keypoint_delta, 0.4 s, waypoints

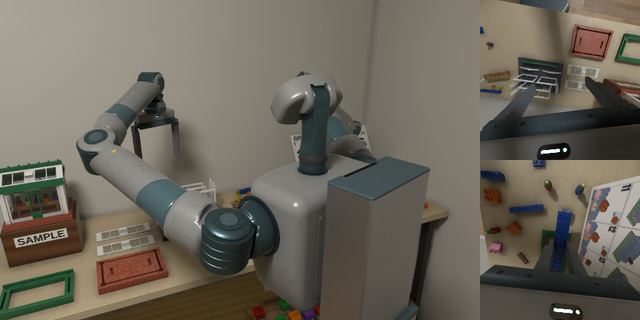R 446 683 1482, 0 100 0, -37 0 93, 31. L -293 438 1210, 0 100 0, -78 0 -63, 128. Base. Camera 1561, -1 35 94, 100 2 0

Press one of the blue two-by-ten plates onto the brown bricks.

R568518528499500511504500493 L500500500500500500500499500 B500500500
